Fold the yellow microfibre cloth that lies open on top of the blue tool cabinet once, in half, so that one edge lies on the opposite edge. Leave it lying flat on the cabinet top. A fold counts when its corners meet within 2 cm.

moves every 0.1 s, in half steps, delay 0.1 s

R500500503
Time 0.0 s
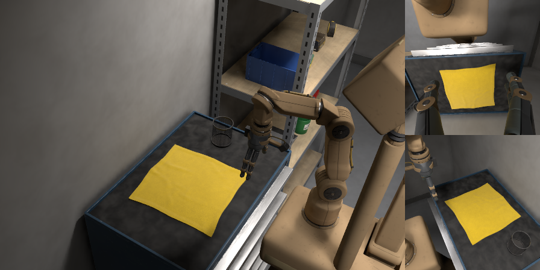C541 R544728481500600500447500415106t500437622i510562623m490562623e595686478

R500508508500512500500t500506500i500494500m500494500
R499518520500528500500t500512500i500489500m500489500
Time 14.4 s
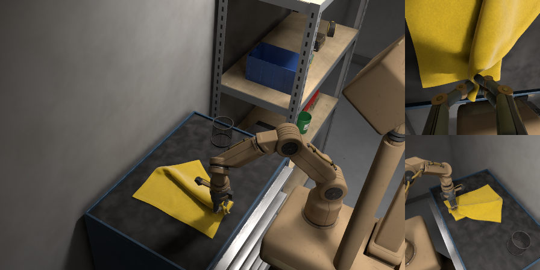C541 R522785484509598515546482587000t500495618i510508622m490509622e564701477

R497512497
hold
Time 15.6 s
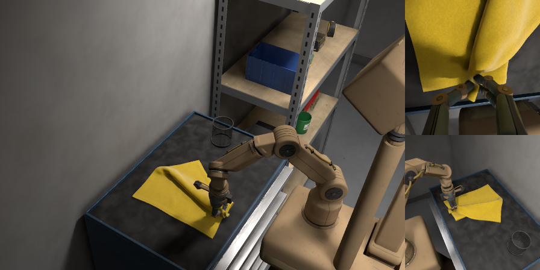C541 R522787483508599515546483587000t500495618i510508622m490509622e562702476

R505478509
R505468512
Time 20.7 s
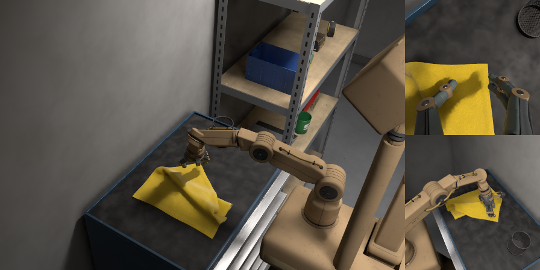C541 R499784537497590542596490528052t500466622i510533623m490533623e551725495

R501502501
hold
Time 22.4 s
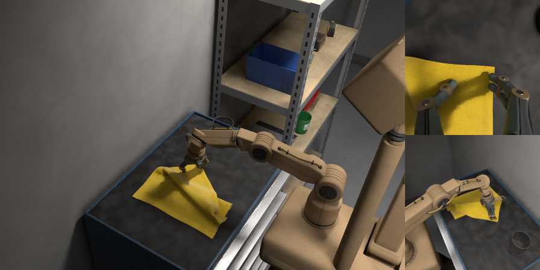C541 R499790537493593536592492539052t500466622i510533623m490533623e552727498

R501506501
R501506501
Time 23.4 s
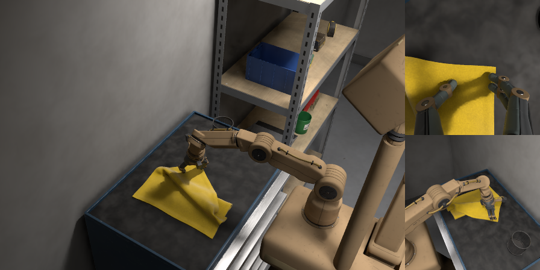C541 R499791537492593536592493539052t500467622i510533623m490533623e551728498

hold
R501504501
R501506501t500502500i500497500m500497500
R500506500503498497500t500505500
R497506500507498496500t500514498i500490499m500490499
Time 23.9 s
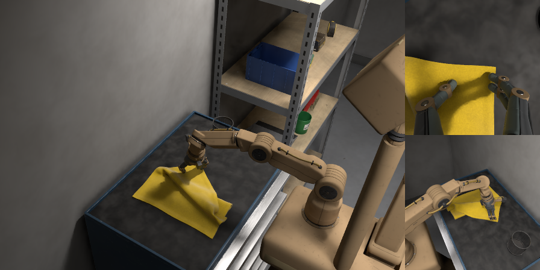C541 R499791537492593536592493539051t500467622i510532623m490533623e551728498

R496506498509498495500t500524494i500482496m500482496
R496506498509498495500t500529490i500477494m500476494
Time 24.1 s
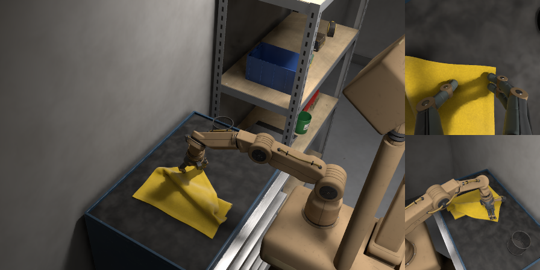C541 R498791537493592538592491539045t500470622i510529623m490530623e551728497

R496506501509498495500t500524491i500479494m500478494
R496504501509500495500t500516494i500484496m500483496
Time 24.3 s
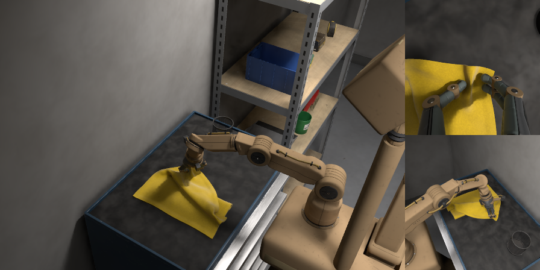C541 R498792537494591541591488539015t500487617i510517620m490518620e550730496

R496500498510500496500t500507499i500491499m500490498
R496502498510498496500t500506499m500491499
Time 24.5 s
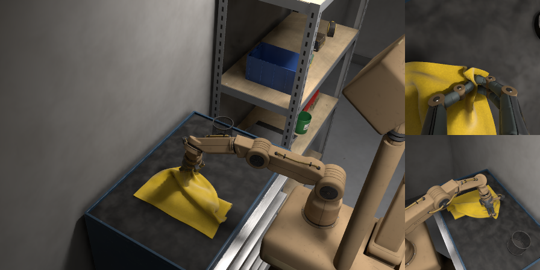C541 R497792537496590544591485539001t500495615i510509619m490511619e549732495

R494502500509498498500
R494504500509500498500t500510496i500490496m500488496
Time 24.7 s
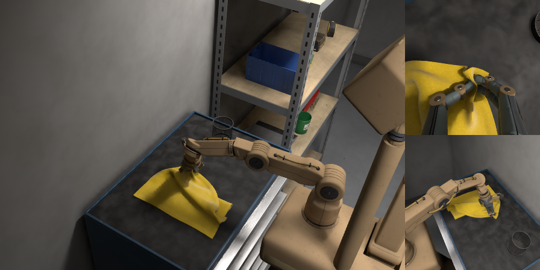C541 R497792536497588548590482539001t500495617i510509620m490511620e549733494

R494504500507500496500t500513493i500487494m500485494
R496504501506500497500t500514493i500486494
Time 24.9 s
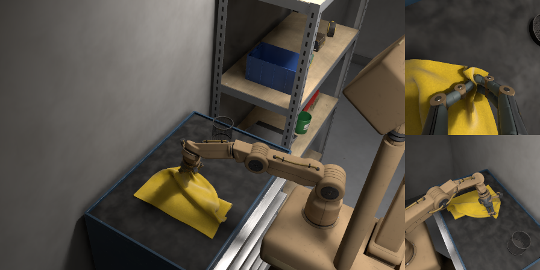C541 R496792536498586550590480538000t500495617i510509620m490510621e548735493

Rt500515492i500485494m500484494
hold
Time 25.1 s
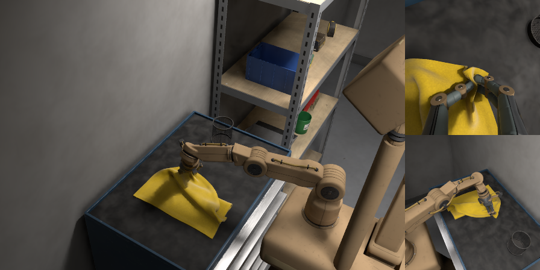C541 R496792536499585552590478538000t500495617i510508620m490510621e548738492

Rt500515491i500485493m500483493
Ri500484492m500482492
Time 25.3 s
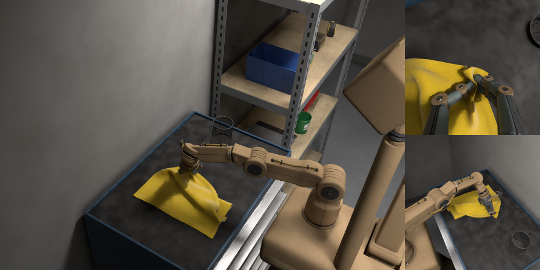C541 R496792536499585553590477538000t500495618i510508621m490510621e548738492

Rt500516490
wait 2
R496498501500496503500
R493488498498494507500
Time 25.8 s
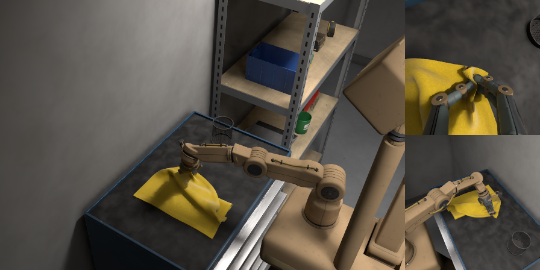C541 R496792536499585553590478538000t500495618i510508621m490509621e548738492

R490476495499494511500
R488464492502492511500
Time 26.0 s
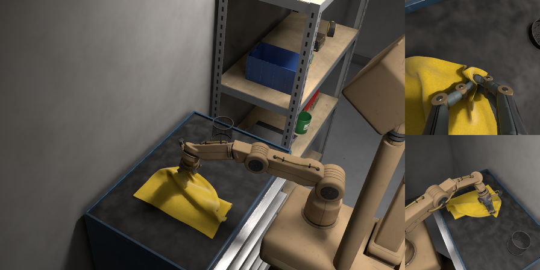C541 R495791536496585552589480540000t500495618i510507621m490509621e548733492

R481458488502486511500
R473458484499482511500
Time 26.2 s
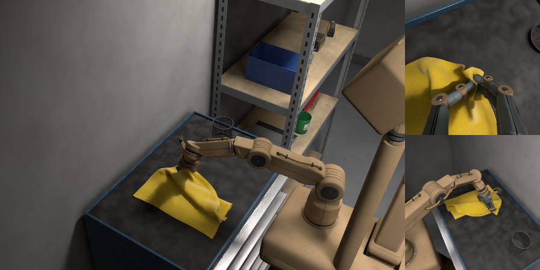C541 R493786534489584553589484543000t500495618i510507621m490509621e549728491

R466462480498480510500t500517490
R460470477497478511500
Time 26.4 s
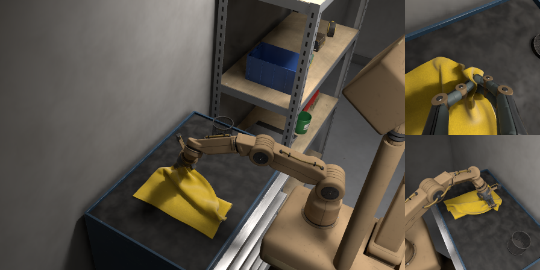C541 R489781532482584552586488550000t500495618i510507621m490509621e550724490

R458480474498474513500
R455488473498474515500
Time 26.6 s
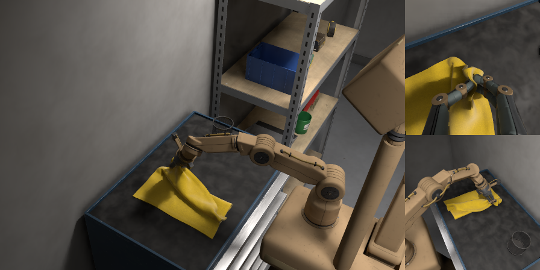C541 R485778529474583549582491557000t500495618i510507621m490508621e551723490

R453498472498474515500i500484492m500483492
R455510473498472515500
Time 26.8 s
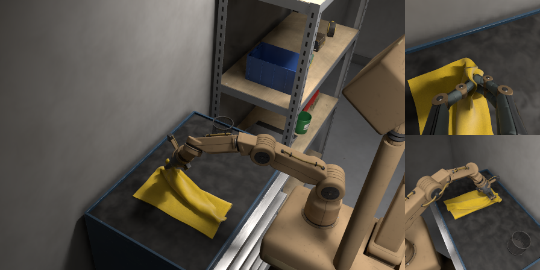C541 R479777526465582546576496565000t500495618i510507621m490508621e551722489

R458522474498474515500
R463530477498476513500t500518489
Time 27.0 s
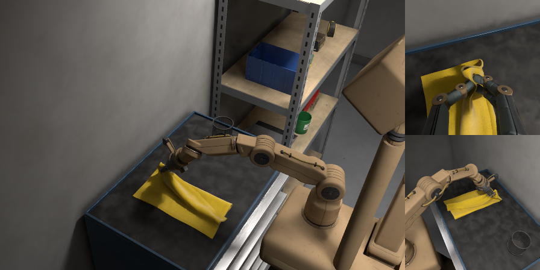C541 R474779523457580541569500572000t500495619i510507621m490508621e550722488

R471534483498482510500m500483492
R479532489500486508500
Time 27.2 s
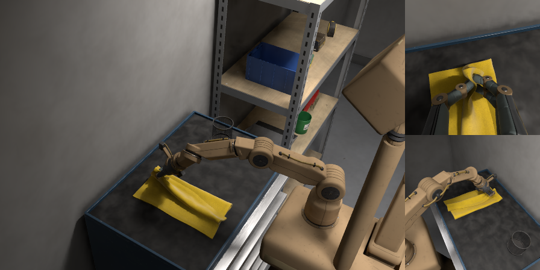C541 R470782520450578537563503578000t500495619i510507621m490508621e550724488

R486524494500490506500i500484492
R492518497498494504500
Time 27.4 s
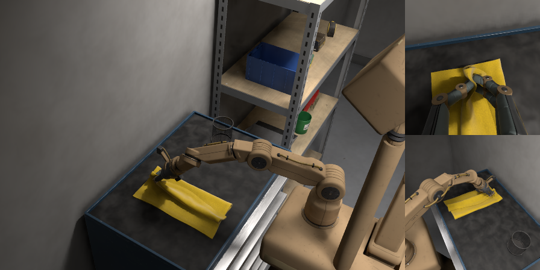C541 R468786518447577535559505580000t500495619i510507621m490508621e549727488

hold
hold
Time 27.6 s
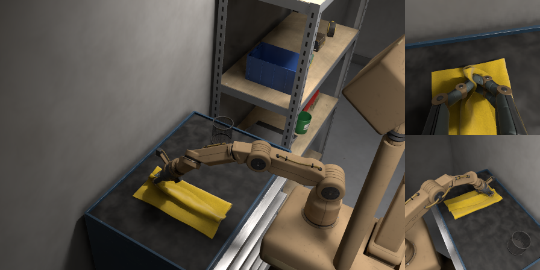C541 R467787518445577534558506581000t500495619i510506621m490507621e548728489

R501500501
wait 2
R497504500
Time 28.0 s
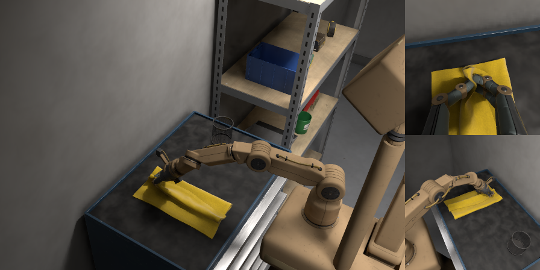C541 R467787518445577534558506581000t500495619i510506621m490507621e548728489

R493508498
Rt500513493i500489495m500488495
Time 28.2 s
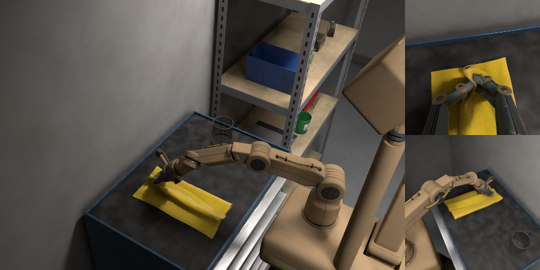C541 R467788518445577534558506581000t500495619i510506621m490507621e548729489

Rt500501500i500499499m500498499
R500500503t500492503i500506502m500505502
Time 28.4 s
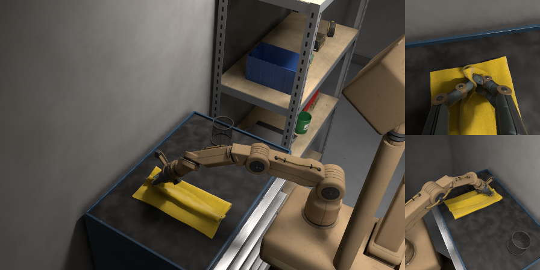C541 R466788518445577534558506581000t500494619i510507621m490508622e548730488

R500500503t500491503i500507501m500506501
Rt500491503i500507502m500506502
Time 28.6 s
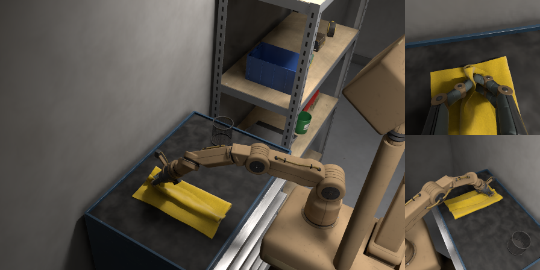C541 R466788518445577534558506581004t500491621i510509622m490509622e548731488

Rt500493502i500505501m500507501
R501496501t500492501i500507501m500512501
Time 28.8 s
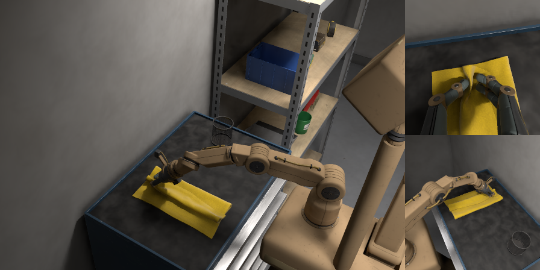C541 R466788518445577533558506581011t500487622i510513623m490512623e548731488

R500492503t500498500i500502500m500508501
R500490503t500495499i500506500m500512500
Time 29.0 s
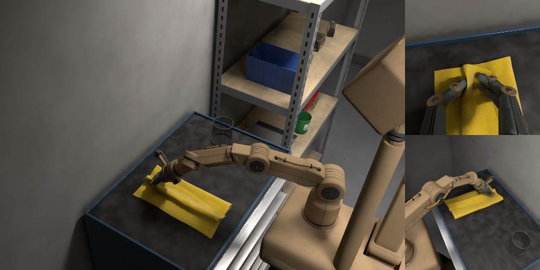C541 R466788518445577533558506581021t500481623i510517624m490518623e548730488

R503484503t500499500i500502500m500504500
R501472501t500494500i500507500m500505500
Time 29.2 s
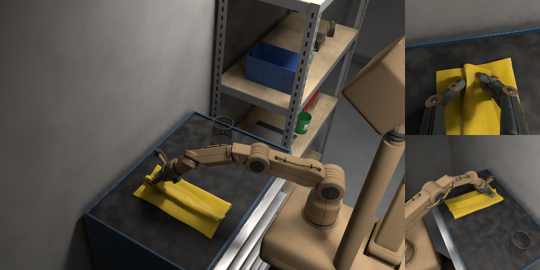C541 R466787518445577533558506581026t500480622i510518624m490523624e548730489

R501466501499498501500t500489500i500511500m500507500
R505474503490490501500t500486500i500514500m500510500
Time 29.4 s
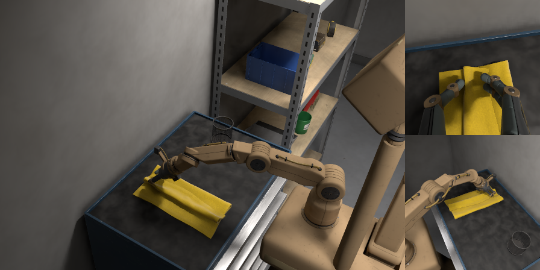C541 R466783518445576533558506582030t500478623i510521624m490525624e548729488

R511486503481484503500
R511492503478480506500
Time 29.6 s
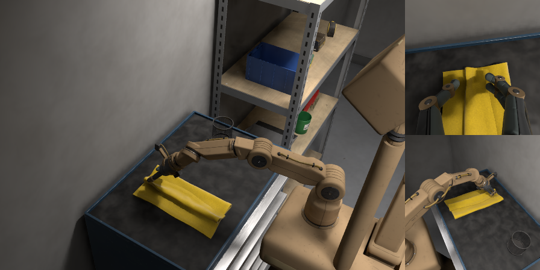C541 R467781518443578527554510584046t500469623i510529624m490530624e549726490

R511492503477480504500
R510490505477480504500
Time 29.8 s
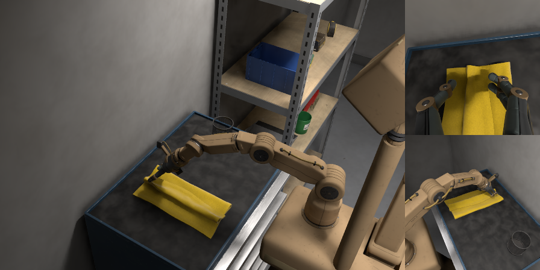C541 R468780518440578516547518586053t500466623i510533624m490533624e551723492

R512492505477480504500
R518496505477484499500
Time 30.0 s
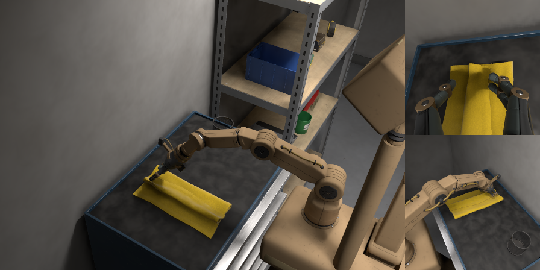C541 R469779518438578505540527587054t500465623i510534624m490534623e552723496

R524500508479488495500
R522510510486492494500
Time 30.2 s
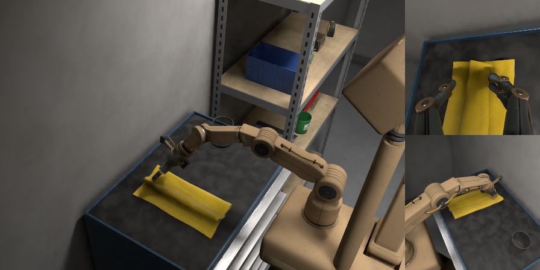C541 R471779518439579495536533587054t500465623i510534624m490534623e553723499

R518516511495496494500
R511512506500500494500
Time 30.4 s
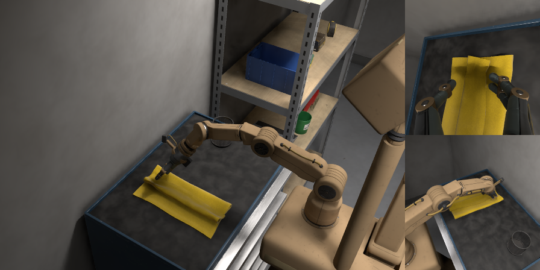C541 R473780519440580490535536586054t500465623i510534624m490534623e554725501

R505504503
R501500501500500500500
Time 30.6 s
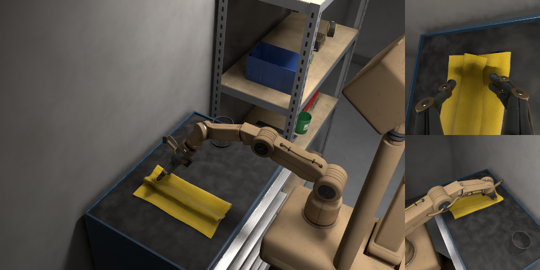C541 R474781520442581491536535587054t500465623i510534624m490534623e554725502

hold
hold
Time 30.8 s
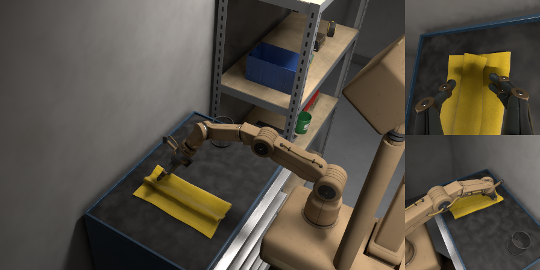C541 R474781520442581491535535587054t500465623i510534624m490534623e554725502

R501506501500502500500
R501514501497504500500
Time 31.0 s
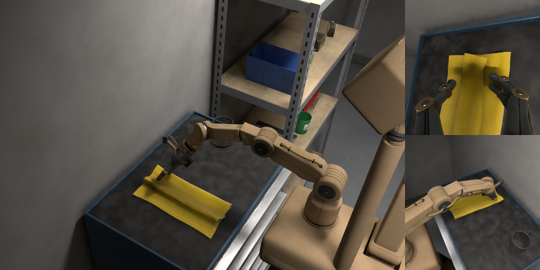C541 R474782520442581491535535587054t500465623i510534624m490534623e554725502

R503518503
R504516502499502501500
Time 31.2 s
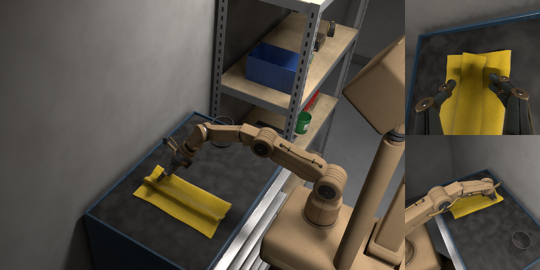C541 R474783520442581491537536586054t500465623i510534624m490534623e554726502

R499510496
R492502485
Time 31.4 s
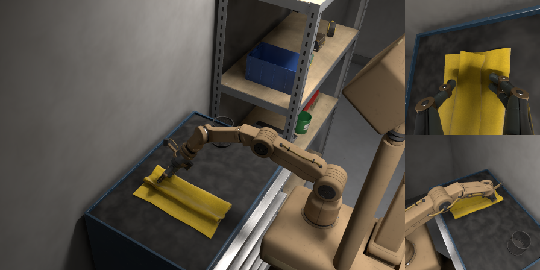C541 R474785519441580491537537585054t500465623i510534624m490534623e554726502

R478498466496500504500
R467498449494500508500
